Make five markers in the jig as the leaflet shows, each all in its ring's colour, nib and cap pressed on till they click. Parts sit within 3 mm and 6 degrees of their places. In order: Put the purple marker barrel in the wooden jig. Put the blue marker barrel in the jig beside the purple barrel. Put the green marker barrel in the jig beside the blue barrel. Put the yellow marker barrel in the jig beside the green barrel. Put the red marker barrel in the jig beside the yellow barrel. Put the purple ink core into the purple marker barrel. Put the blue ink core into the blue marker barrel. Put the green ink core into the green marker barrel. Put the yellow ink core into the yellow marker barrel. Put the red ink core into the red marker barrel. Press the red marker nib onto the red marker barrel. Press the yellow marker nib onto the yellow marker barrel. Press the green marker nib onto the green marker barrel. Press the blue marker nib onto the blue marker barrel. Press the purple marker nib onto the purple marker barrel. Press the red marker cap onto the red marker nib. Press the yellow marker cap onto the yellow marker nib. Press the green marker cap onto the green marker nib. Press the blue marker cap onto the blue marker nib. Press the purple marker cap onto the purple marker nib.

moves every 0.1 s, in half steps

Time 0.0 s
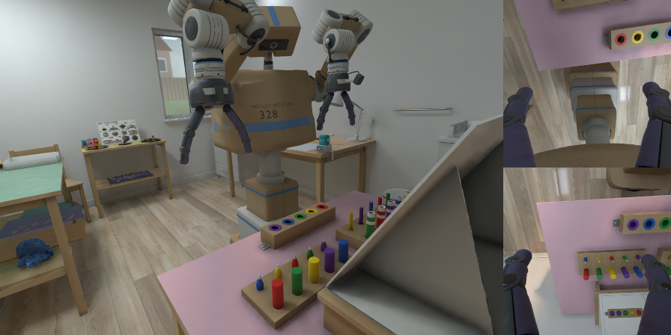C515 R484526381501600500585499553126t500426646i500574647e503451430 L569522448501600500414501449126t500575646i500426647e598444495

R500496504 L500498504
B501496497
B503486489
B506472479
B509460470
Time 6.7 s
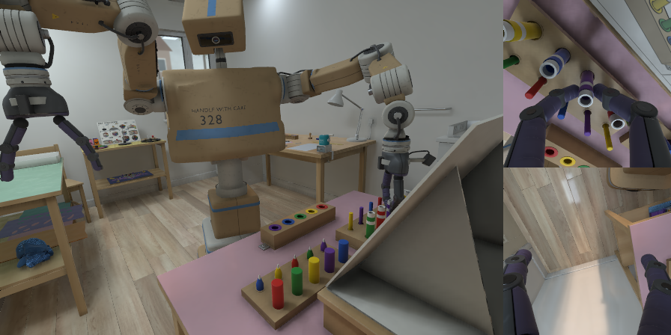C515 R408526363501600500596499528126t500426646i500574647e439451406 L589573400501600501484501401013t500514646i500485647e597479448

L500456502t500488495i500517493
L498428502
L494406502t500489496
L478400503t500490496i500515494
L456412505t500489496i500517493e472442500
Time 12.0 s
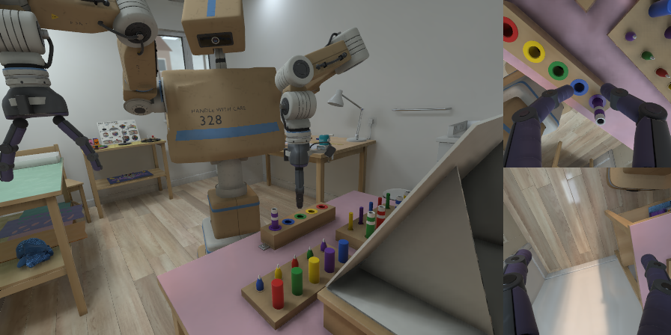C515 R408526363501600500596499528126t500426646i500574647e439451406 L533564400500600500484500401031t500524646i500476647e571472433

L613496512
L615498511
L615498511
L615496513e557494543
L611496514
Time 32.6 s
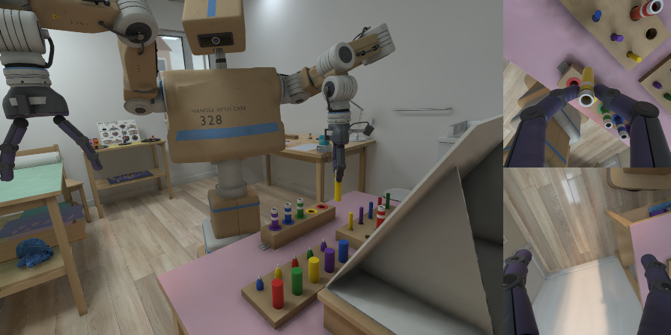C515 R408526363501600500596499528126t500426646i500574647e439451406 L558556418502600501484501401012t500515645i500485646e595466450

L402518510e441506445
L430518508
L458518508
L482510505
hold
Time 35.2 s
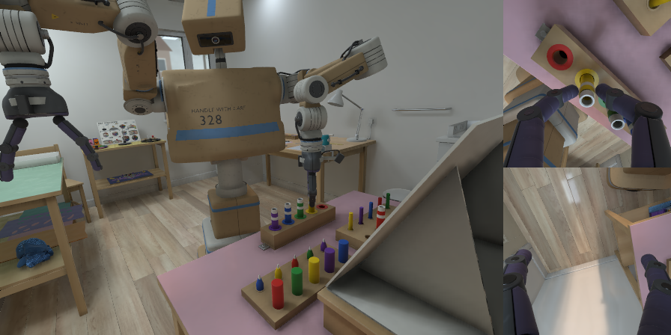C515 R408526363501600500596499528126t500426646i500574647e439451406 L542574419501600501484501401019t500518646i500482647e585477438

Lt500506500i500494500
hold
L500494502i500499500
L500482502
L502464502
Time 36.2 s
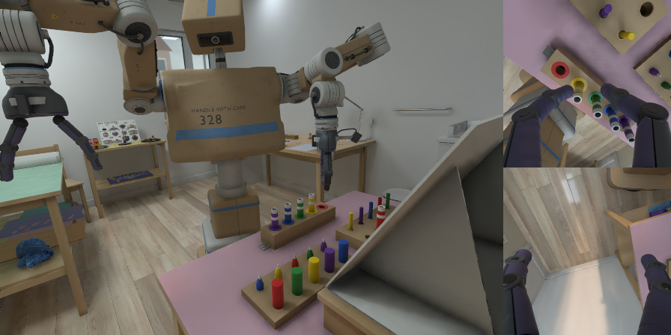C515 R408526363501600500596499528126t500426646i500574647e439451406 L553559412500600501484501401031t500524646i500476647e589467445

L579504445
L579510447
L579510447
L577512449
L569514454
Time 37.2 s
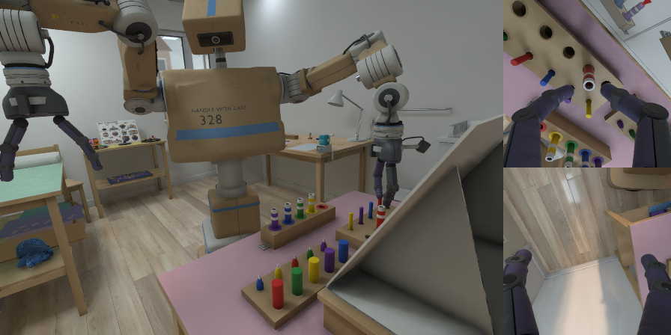C515 R408526363501600500596499528126t500426646i500574647e439451406 L580563393500600501484501401031t500524646i500476647e590472443

L498498502
hold
hold
hold
L498498504
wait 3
L498512502
L498528500
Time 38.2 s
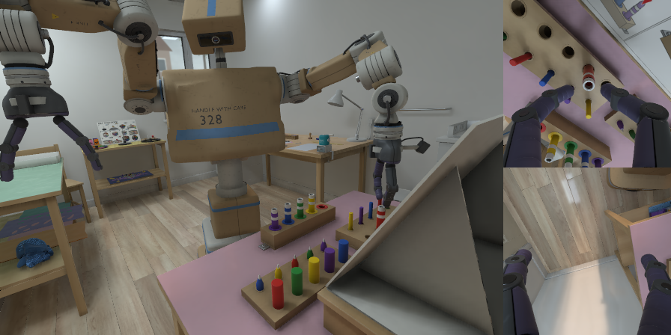C515 R408526363501600500596499528126t500426646i500574647e439451406 L580565393501600501484501401031t500524646i500476647e590473442

L498540500
L498538502t500496500i500505500
L498526504
L498512502t500496500i500505500
L498504502t500496500i500505500
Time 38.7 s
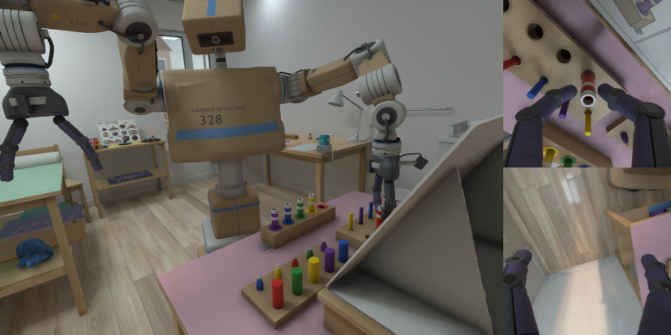C515 R408526363501600500596499528126t500426646i500574647e439451406 L580573392501600501484501401022t500520646i500481647e589478441

Lt500496500i500505500
Lt500496500i500505500
L500496502t500496500i500505500
Lt500498499i500504498
L500494502t500495498i500510496
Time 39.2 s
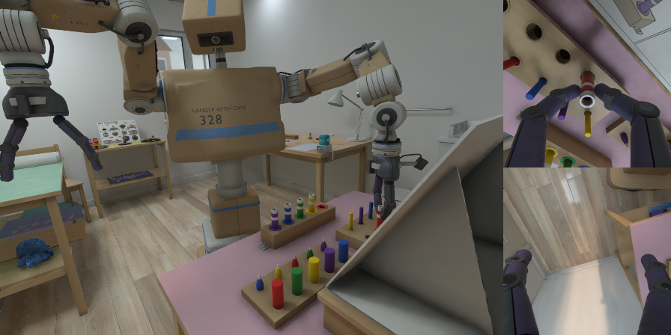C515 R408526363501600500596499528126t500426646i500574647e439451406 L580573392501600501484501401014t500517646i500485647e589479441

L498478502t500490496i500516493
L498456504
L496430506t500489496i500515494
L493412512t500491496i500513495
L478412529t500492497i500511496e499442522
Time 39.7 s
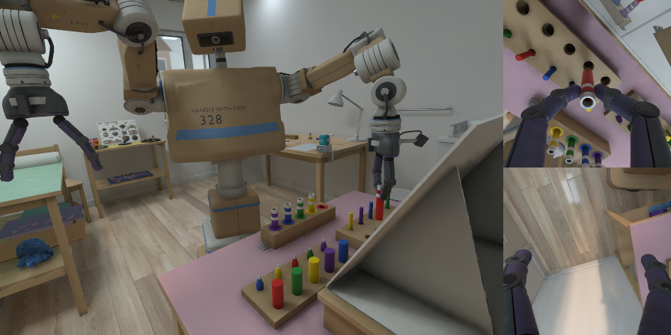C515 R408526363501600500596499528126t500426646i500574647e439451406 L579558394501600500485500401012t500515646i500486646e590471444

L461426548t500491497i500513495
L446460567t500490496i500515494
L440498578
L437524584
L437534584
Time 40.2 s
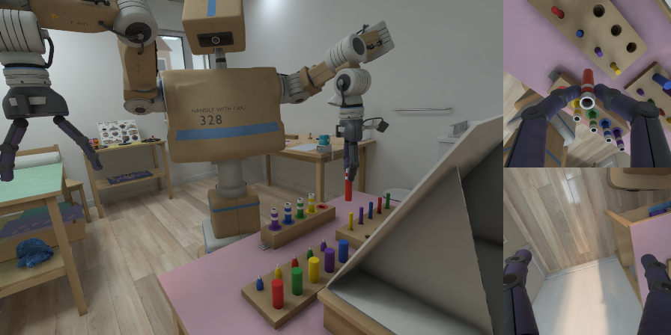C515 R408526363501600500596499528126t500426646i500574647e439451406 L564554412501600500484500401012t500515645i500486646e595464451

L436536580
L438534574
L451526559e491510486
L468516542
L483508523
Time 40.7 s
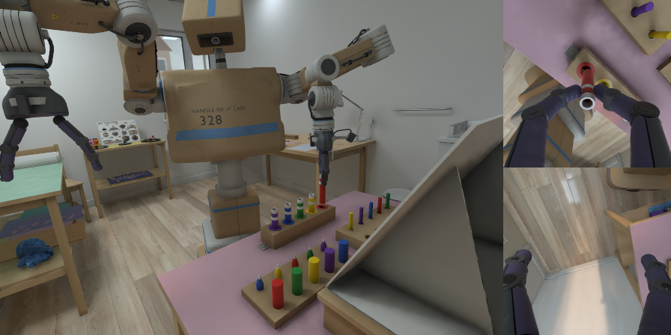C515 R408526363501600500596499528126t500426646i500574647e439451406 L552561427501600500484500401011t500515645i500487646e595467449

Lt500493498i500510496
Lt500496499i500506498
hold
hold
L504500502
L506504502
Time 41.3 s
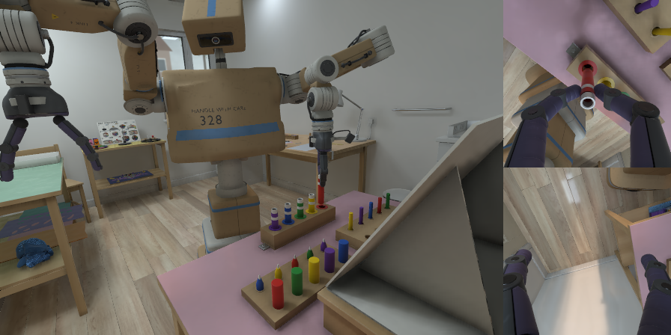C515 R408526363501600500596499528126t500426646i500574647e439451406 L552562427501600501484501401013t500516646i500486647e595468449

L504506504
L502508504
L500512504
L498518502
L498528502
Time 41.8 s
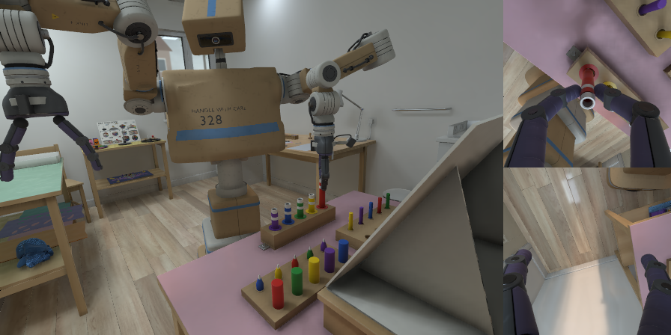C515 R408526363501600500596499528126t500426646i500574647e439451406 L553565427501600501484501401013t500516646i500486647e595471448

L498536502
L498534502
L498524502t500496498i500505498
L500514502t500499500i500502500
L500506502t500501500i500499500
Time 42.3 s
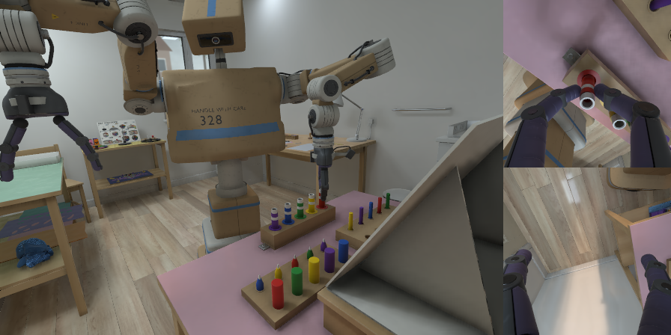C515 R408526363501600500596499528126t500426646i500574647e439451406 L553573427501600501484501401013t500516646i500486647e595476446

L500500502t500503500i500497500
Lt500505500i500495500
Lt500508500i500491500
Lt500505500i500493500
hold
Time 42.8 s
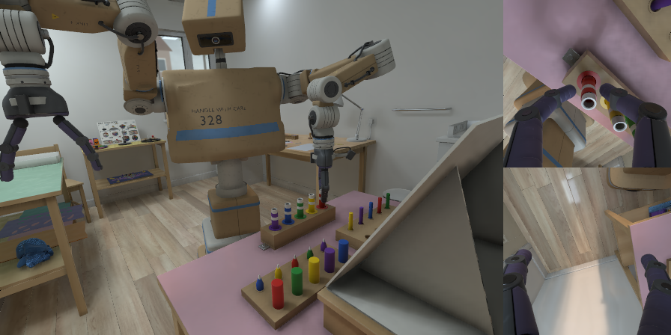C515 R408526363501600500596499528126t500426646i500574647e439451406 L553574427501600501484501401029t500524646i500478647e595477446

L498494502
L498478502
L502460500
L513442487
L524436471t500496500i500504500
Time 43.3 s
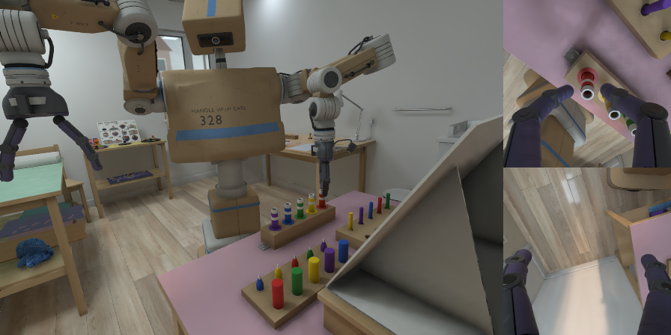C515 R408526363501600500596499528126t500426646i500574647e439451406 L554566426501600500484500401031t500524646i500476647e596472448

L543466447t500497499i500506498e505480512
L556504431t500497500i500504500e498504496
L562524424t500496499i500506498
L560526428t500501500i500499500
L547520443t500501501i500499501
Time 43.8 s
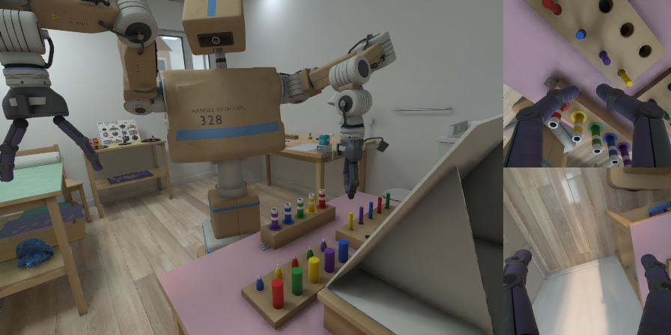C515 R408526363501600500596499528126t500426646i500574647e439451406 L568566409500600502485502401020t500519645i500483645e596472448

L530514462t500501501
L513506483
hold
hold
hold
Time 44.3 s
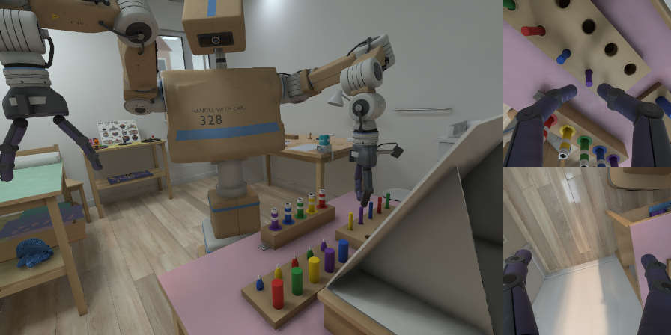C515 R408526363501600500596499528126t500426646i500574647e439451406 L572568403501600501484501401023t500520646i500481647e594474446

L500506500
L498516498
L498520498
L500520500t500495500i500506500
L500516502
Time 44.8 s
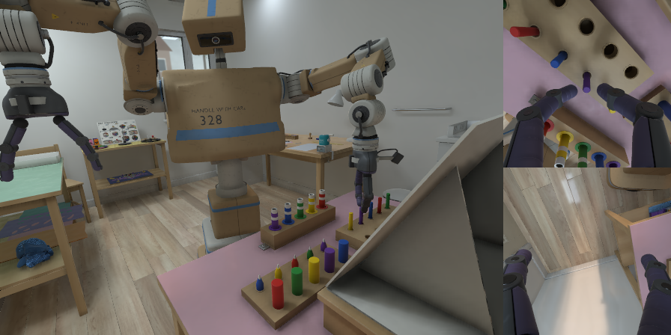C515 R408526363501600500596499528126t500426646i500574647e439451406 L572572403501600501484501401022t500520646i500481647e594477445

L498510502t500494500i500506500
Lt500495500i500506500
Lt500495500i500506500
Lt500495500i500506500
Lt500498499i500504498
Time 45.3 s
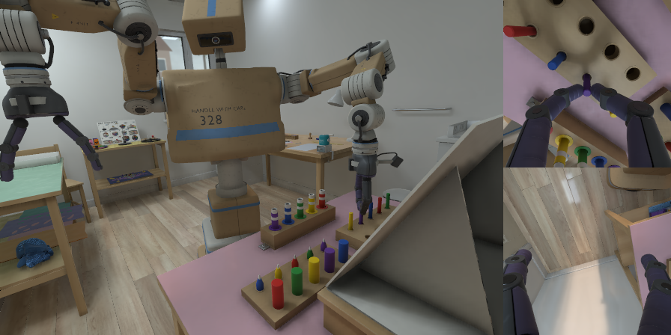C515 R408526363501600500596499528126t500426646i500574647e439451406 L572574403501600501484501401006t500512647i500489648e594478445

L500498502t500495497i500509495
L500496502t500492496i500514493
L498480502t500491496
L498458502t500491496
L498432502
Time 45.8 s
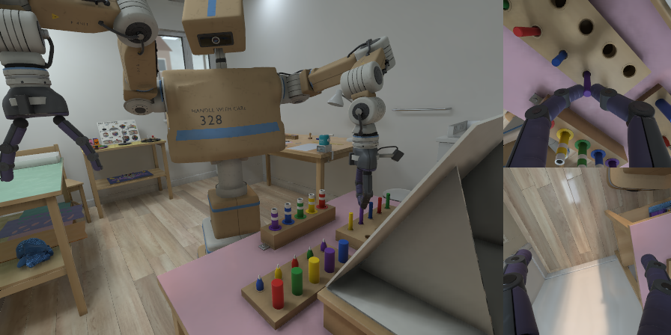C515 R408526363501600500596499528126t500426646i500574647e439451406 L572570402501600500485501401004t500511646i500490646e594475446

L490416501
L458424498
L424446496e455466477
L401464494e442476465
L395478492e432478462
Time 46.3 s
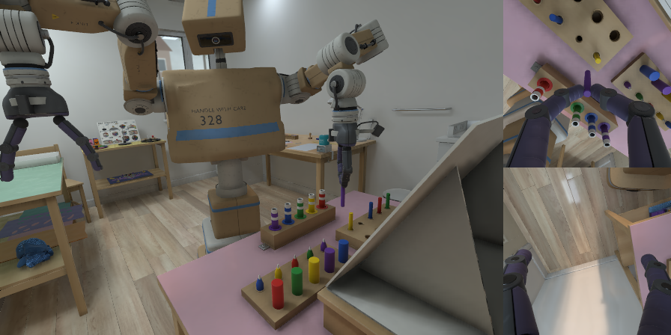C515 R408526363501600500596499528126t500426646i500574647e439451406 L555554401501600500484500401004t500511646i500490647e587465444

L389484492e424478462
L393486494e422486464
L394486496
L398486498
L400486498
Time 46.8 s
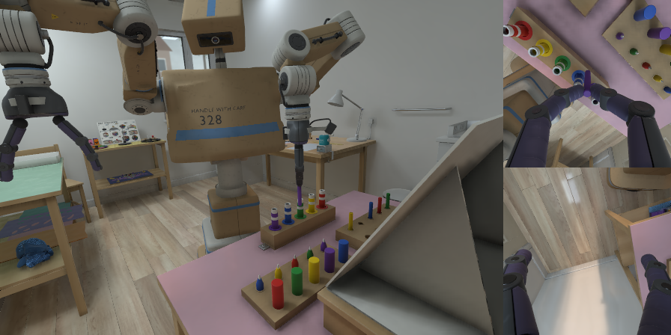C515 R408526363501600500596499528126t500426646i500574647e439451406 L527550399501600501484501401004t500511646i500490647e567462435

L406486495
L428488498
L454492499
L478496501
L494498502
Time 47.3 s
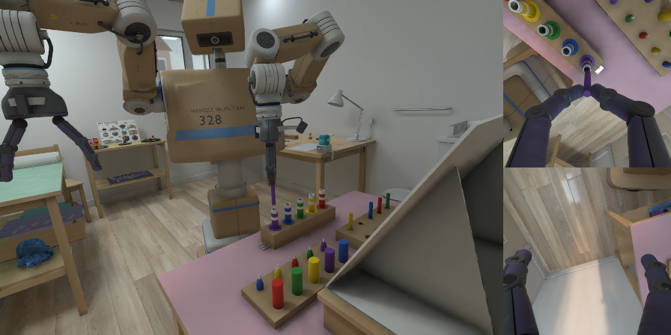C515 R408526363501600500596499528126t500426646i500574647e439451406 L513549398501600501484501401004t500511646i500490647e552462432

hold
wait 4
L504496504
hold
hold
hold
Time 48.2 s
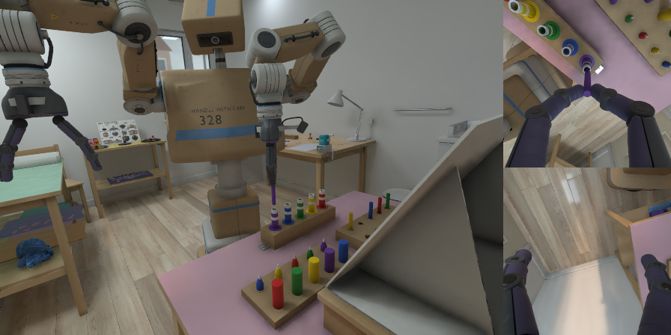C515 R408526363501600500596499528126t500426646i500574647e439451406 L514549398501600501484501401004t500511646i500490647e553462432

L502506504
L502514506
L502518506
L502518504
L502524504
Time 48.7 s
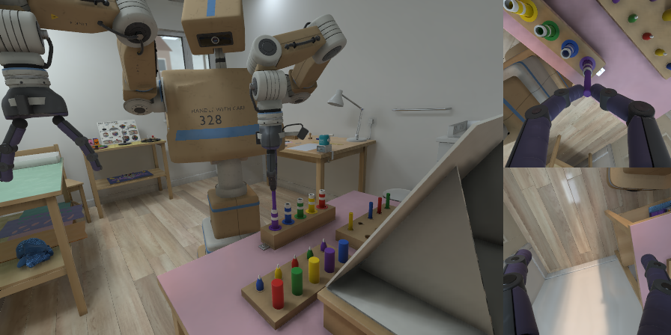C515 R408526363501600500596499528126t500426646i500574647e439451406 L514553398501600501485501401004t500511646i500490647e553464431

L502532504
L500542502
L500548502
L500542502
L502532502t500493497i500510496
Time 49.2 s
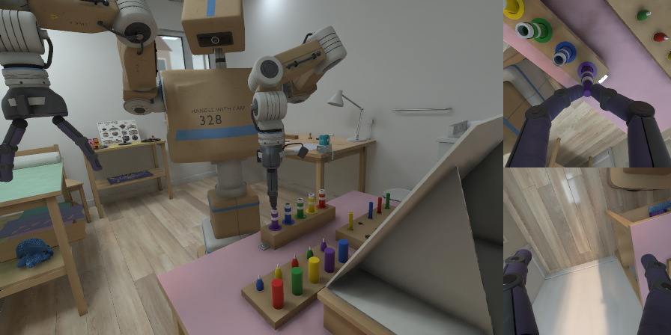C515 R408526363501600500596499528126t500426646i500574647e439451406 L514565398501600501484501401004t500511646i500490647e553471429

L502518504t500498499i500503499
L502508504t500501500i500499500
Lt500503500i500497500
Lt500505500i500495500
L502498502t500509500i500491500
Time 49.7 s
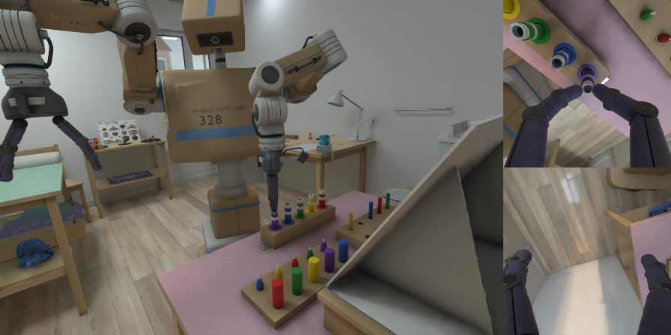C515 R408526363501600500596499528126t500426646i500574647e439451406 L514567398501600501484501401013t500516646i500486647e553473428

Lt500506500i500493500
Li500496500
hold
hold
L502480504
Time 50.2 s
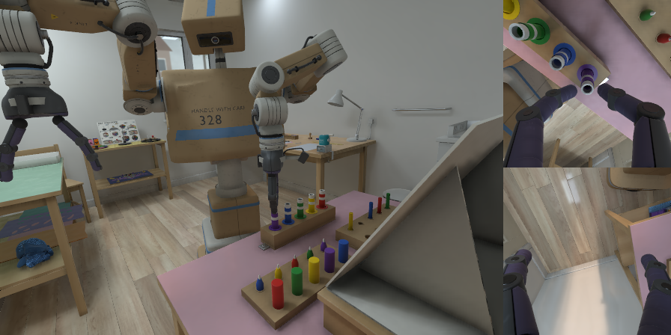C515 R408526363501600500596499528126t500426646i500574647e439451406 L514567398501600501484501401023t500520646i500480647e553473428

L510462505
L541458512
L573470516e563472520
L593490519
L601504520
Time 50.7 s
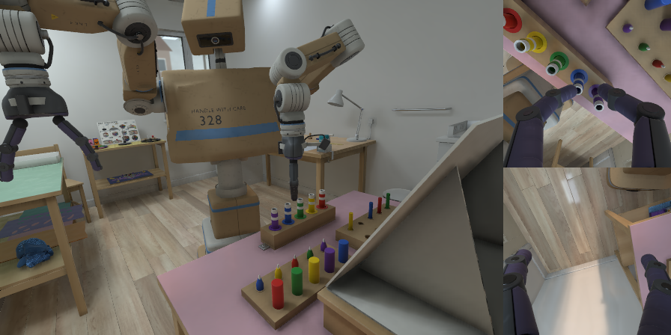C515 R408526363501600500596499528126t500426646i500574647e439451406 L530560401501600500484500401023t500520646i500480647e566467432

L603512520
L601514520
L601514520
L603512520
L605512520
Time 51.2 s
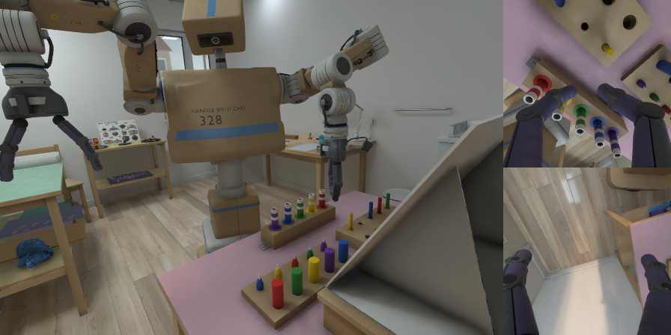C515 R408526363501600500596499528126t500426646i500574647e439451406 L557564406500600501484501401023t500520646i500480647e587469442

L605512520e557506543
L597512520e546506539
L591512521e544516538
L571510516e538522532
L549504511
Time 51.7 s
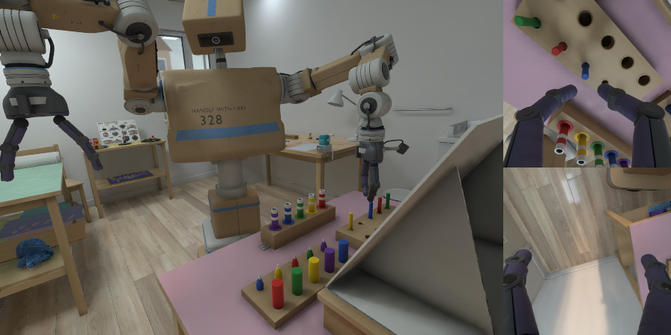C515 R408526363501600500596499528126t500426646i500574647e439451406 L580568410500600501484501401023t500520646i500480647e600472453

L522500507
hold
L498498502
hold
hold
L498504500
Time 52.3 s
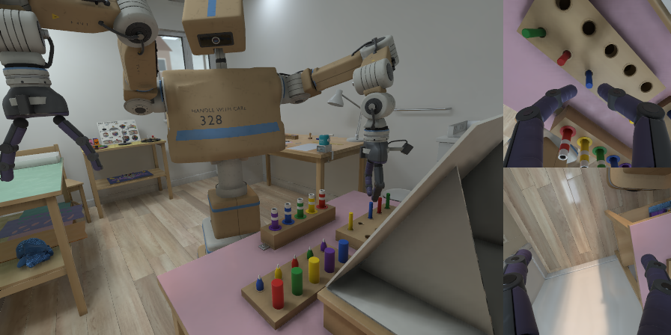C515 R408526363501600500596499528126t500426646i500574647e439451406 L582568410501600501484501401023t500520646i500480647e602473455

L498514500
L498520500
L498522502t500495500i500506500
L496516502
L496510500t500495500i500506500
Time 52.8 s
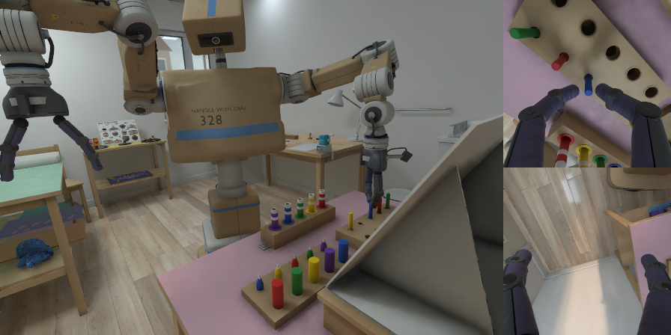C515 R408526363501600500596499528126t500426646i500574647e439451406 L582573410501600501484501401016t500517646i500484647e601476453

Lt500495500i500506499
Lt500496500i500506500
Lt500495500i500505500
Lt500499500i500501500
Lt500496498i500506497
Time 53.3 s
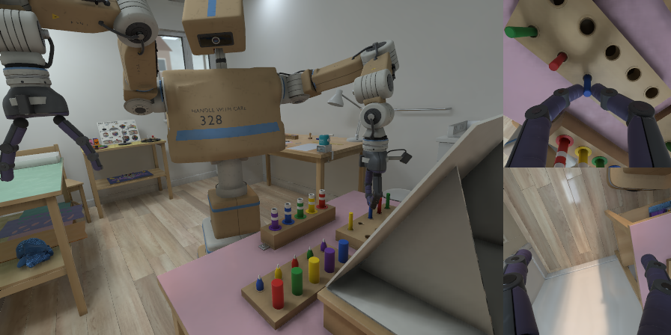C515 R408526363501600500596499528126t500426646i500574647e439451406 L582574410501600501484501401007t500512646i500489647e601476453

L500494502t500493496i500511494
L500480502t500492496i500513494
L498460504
L496432502t500492497
L490414501
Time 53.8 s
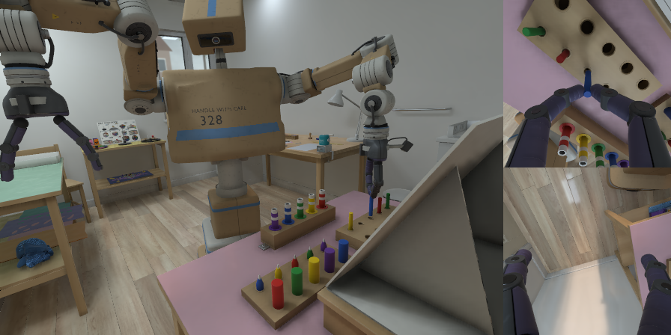C515 R408526363501600500596499528126t500426646i500574647e439451406 L582564410501600500484500401004t500511645i500490646e602472455

L458422498
L422446494
L401464492
L393476492
L395482494e441484455
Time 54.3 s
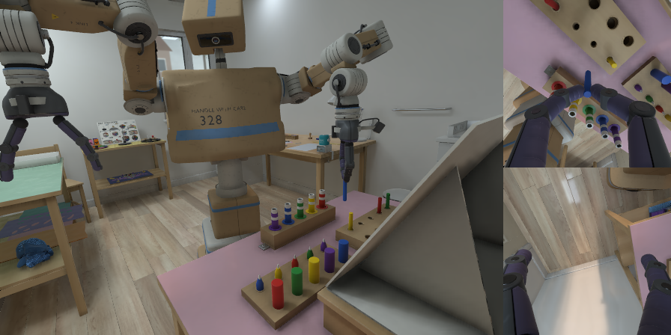C515 R408526363501600500596499528126t500426646i500574647e439451406 L560553408501600501484501401004t500511645i500490646e593465449

L397482494e434474460
L397484494e426472462
L395486494
L397486494
L406486497
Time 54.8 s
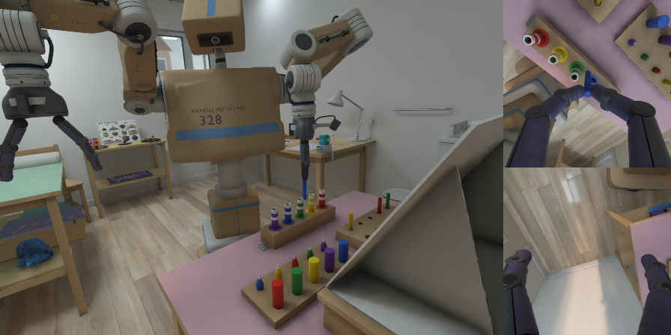C515 R408526363501600500596499528126t500426646i500574647e439451406 L535550406501600501485501401004t500511645i500490646e573459439

L426488498
L452492501
L476494501
hold
hold
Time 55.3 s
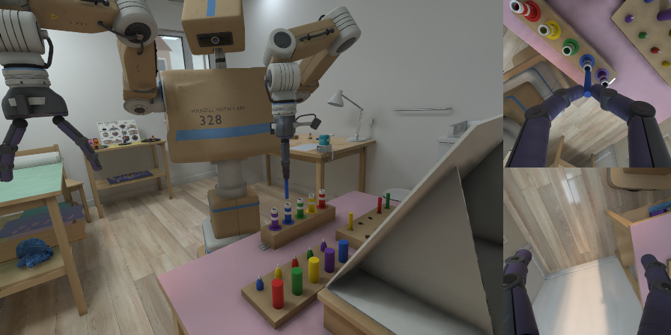C515 R408526363501600500596499528126t500426646i500574647e439451406 L523548405501600501485501401004t500511645i500490646e564459435

hold
L504510504
L504520506
L504522506
L502520504
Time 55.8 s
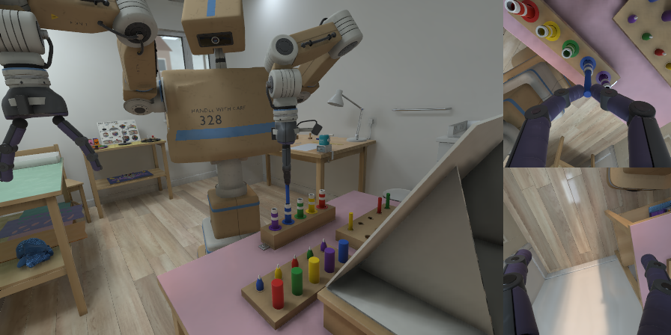C515 R408526363501600500596499528126t500426646i500574647e439451406 L524552406501600501485501401004t500511645i500490646e565461435

L502524504
L502532504
L502540502
L500546502
L500540502
